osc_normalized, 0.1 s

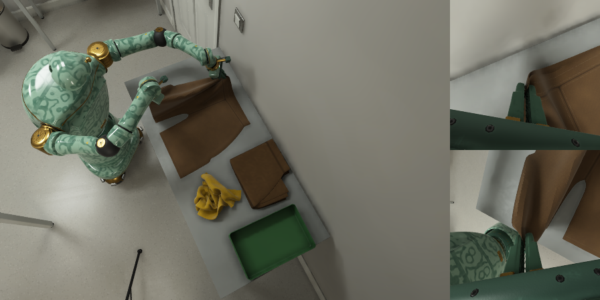R 454 125 999, -25 23 -94, 95 -12 -28, 4. L 719 434 902, 41 24 -88, 20 -96 -17, 5. Base. Camera 940 -427 2224, -5 33 -94, 94 33 6

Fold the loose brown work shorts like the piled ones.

[-0.005, -0.004, 0.001, 0.001, -0.001, -0.010, 0.95, 0.006, -0.011, 0.000, 0.005, 0.000, -0.008, 0.95, 0.006, -0.005, 0.002]
